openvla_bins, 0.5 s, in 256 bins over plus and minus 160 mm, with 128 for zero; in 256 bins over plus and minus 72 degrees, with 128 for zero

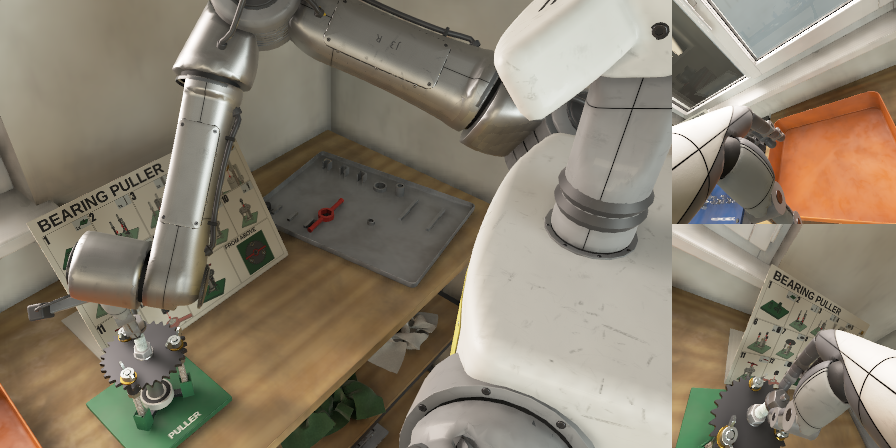R -295 138 848, 1 75 66, -32 -63 71, 13, tips 15 30 134, 16 70 135, 7 48 68, -12 47 60. L -449 244 512, 0 78 63, 95 20 -25, 104, tips 9 10 133, 25 -112 135, 6 -113 135, -11 -113 131. Base. Camera 854, 0 -78 -63

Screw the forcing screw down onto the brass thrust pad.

127 128 128 128 42 58 44 127 125 127 128 131 129 128 127 132 128 126 132 128 128 128 128 128 128 255 128 128 128 128 128 128 128 128 128 128 128 128 128 128 128
